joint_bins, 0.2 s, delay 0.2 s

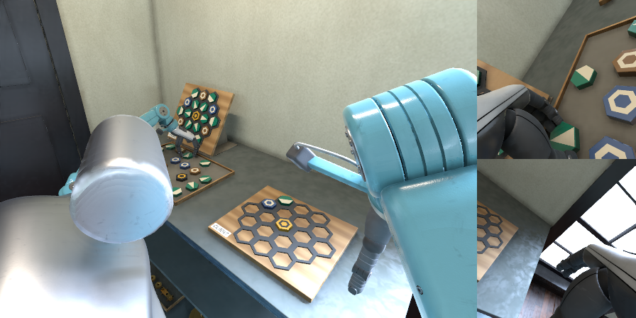R joints 155 59 -65 107 100 -115 50, 482 -297 296, 0 0 -100, 100 0 0, 96, tips 15 -12 123, 21 106 124, 4 106 125. L joints 109 76 -64 52 103 -77 -46, 604 616 25, 0 0 -100, -93 36 0, 39, tips 15 -20 124, 21 -74 125, 4 -75 125. Torso joints 29. Base. Camera 199 -374 550, 51 73 -46, 83 -56 3

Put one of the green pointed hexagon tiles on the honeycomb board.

128 128 128 128 128 128 128 255 128 128 128 128 128 128 128 128 128 134 125 130 125 123 121 129 66 128 128 128 128 128 128 128 128 128 128 128 128 128
